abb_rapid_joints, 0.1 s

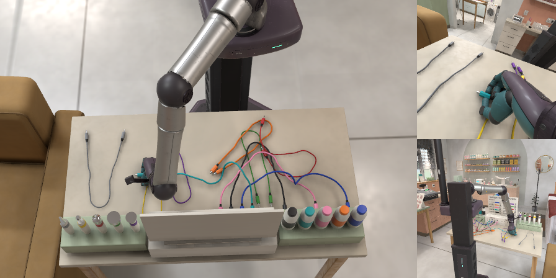R joints 47 98 11 54 127 -68 12, 319 -405 797, -10 -37 -92, -98 20 3, 3, tips 18 33 107, 18 58 109, 6 43 74, -10 41 66, -21 40 59. Torso joints 914. Base. Camera 1097 -319 2581, -44 8 -90, 22 98 -1
MoveAbsJ [46.7,97.7,11.1,53.8,127.1,-68.4,11.7], vmax, fine, tool0;
g_MoveTo 3.4;
Set_thumb [17.6,32.5,106.8];
Set_index [18.1,58.5,108.9];
Set_middle [6.1,43.3,74.0];
Set_ring [-10.2,40.6,65.7];
Set_little [-21.2,39.5,59.1];
Set_torso [914.0];
Set_base [0.0,0.0,0.0];

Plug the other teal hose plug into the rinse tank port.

MoveAbsJ [46.7,97.9,11.2,53.3,127.1,-68.6,11.5], vmax, fine, tool0;
g_MoveTo 0.0;
Set_thumb [18.6,42.5,100.8];
Set_index [20.1,48.5,101.9];
Set_middle [6.1,43.3,72.0];
Set_ring [-10.2,40.6,63.7];
Set_little [-21.2,39.5,57.1];
